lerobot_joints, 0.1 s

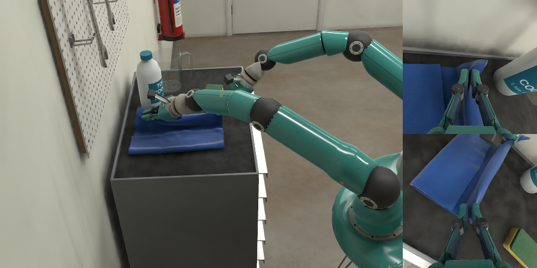R joints -23 58 62 14 33 102, 671 135 1030, 37 58 -72, 92 -17 34, 6. L joints 4 59 52 -81 20 -84, 839 319 1029, 83 24 -50, 47 -79 40, 5. Torso joints 574. Camera -274 1101 1945, 59 -54 -60, -71 -70 -6
{"right_j1.pos": -22.9, "right_j2.pos": 58.4, "right_j3.pos": 61.8, "right_j4.pos": 13.8, "right_j5.pos": 32.9, "right_j6.pos": 102.0, "right_grip.pos": 6, "left_j1.pos": 4.2, "left_j2.pos": 59.3, "left_j3.pos": 51.6, "left_j4.pos": -81.4, "left_j5.pos": 19.7, "left_j6.pos": -84.4, "left_grip.pos": 5, "t1.pos": 573.8}

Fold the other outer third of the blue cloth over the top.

{"right_j1.pos": -25.5, "right_j2.pos": 56.2, "right_j3.pos": 67.4, "right_j4.pos": 14.6, "right_j5.pos": 28.2, "right_j6.pos": 91.1, "right_grip.pos": 7, "left_j1.pos": 6.1, "left_j2.pos": 54.1, "left_j3.pos": 60.1, "left_j4.pos": -92.5, "left_j5.pos": 18.4, "left_j6.pos": -61.5, "left_grip.pos": 7, "t1.pos": 573.8}
